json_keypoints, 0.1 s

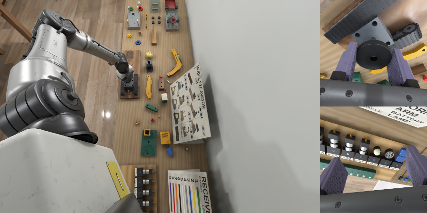R 60 -239 210, -2 -1 -100, 2 -100 1, 94. L 252 604 118, 0 0 -100, 95 31 0, 50. Base. Head 61 69. Camera 187 49 937, 18 31 -93, 87 -49 0
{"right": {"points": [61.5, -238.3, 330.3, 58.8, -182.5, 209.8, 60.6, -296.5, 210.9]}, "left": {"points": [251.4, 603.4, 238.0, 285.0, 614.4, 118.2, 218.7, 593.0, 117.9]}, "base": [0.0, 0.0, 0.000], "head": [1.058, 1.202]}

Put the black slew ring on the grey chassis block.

{"right": {"points": [61.3, -238.5, 330.2, 58.7, -182.5, 209.7, 60.6, -296.5, 210.7]}, "left": {"points": [250.9, 602.5, 232.0, 279.9, 612.0, 112.2, 222.8, 593.6, 111.9]}, "base": [0.1, 0.0, 0.000], "head": [1.055, 1.201]}
